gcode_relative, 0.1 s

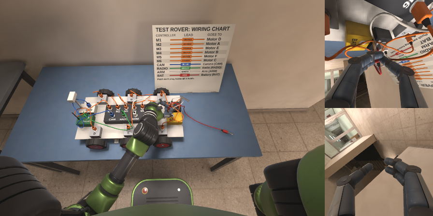R 108 -862 1209, 20 -87 -44, 39 49 -78, 26, tips 0 -22 146, 12 21 147, -12 21 147. L 491 -38 967, 54 -55 -64, 84 44 33, 0, tips 0 8 144, 12 2 143, -12 -15 147. Base. Head -1 60. Camera 98 -4 1647, 50 -1 -87, -3 -100 0

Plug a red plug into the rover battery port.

T1 G91 G1 X0.0 Y0.0 Z0.0 A0.0 B0.0 C0.0 S26.4
T2 G91 G1 X-4.9 Y-2.5 Z0.1
